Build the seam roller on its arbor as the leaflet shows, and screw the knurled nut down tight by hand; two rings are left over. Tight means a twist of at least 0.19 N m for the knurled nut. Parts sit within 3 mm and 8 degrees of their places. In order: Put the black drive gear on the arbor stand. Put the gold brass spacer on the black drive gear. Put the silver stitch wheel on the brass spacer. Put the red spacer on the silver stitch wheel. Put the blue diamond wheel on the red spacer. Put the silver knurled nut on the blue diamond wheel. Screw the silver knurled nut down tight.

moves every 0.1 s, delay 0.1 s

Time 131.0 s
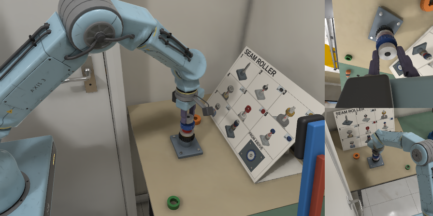C536 R517636414500600500565500576036e466539370

R498501503500519500500
R499501503500519500500
R499501503501519500500
R499501504500520500500
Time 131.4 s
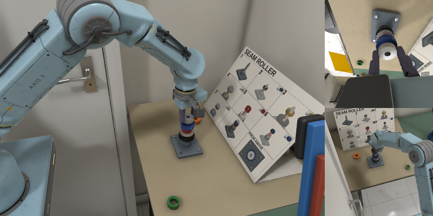C536 R516636415500600500586500550036e464538374

R499501504500520500500
R499501504500519500500
R500501504500519500500
R500501504500519500500
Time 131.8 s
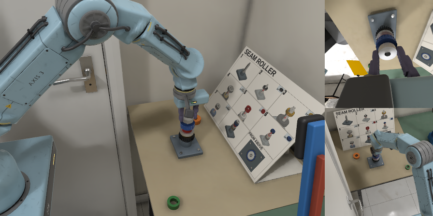C536 R516636417500600500597500526036e463537376

R500501504500519500500
R500501504500520500500
R501501504500520500500
R501501504500519500500
